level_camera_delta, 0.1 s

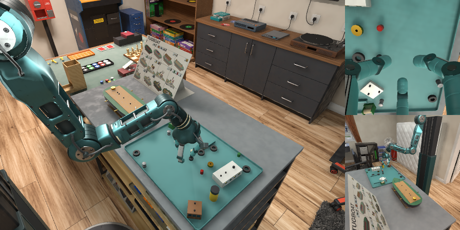R 46 634 554, 0 100 0, -99 0 -12, 40, tips 0 -29 152, 24 14 152, -24 14 153. Base. Camera 1586, 0 63 78, 100 0 0

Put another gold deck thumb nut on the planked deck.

R508486502500500500495t500502499i498498499m504498499 B500500500
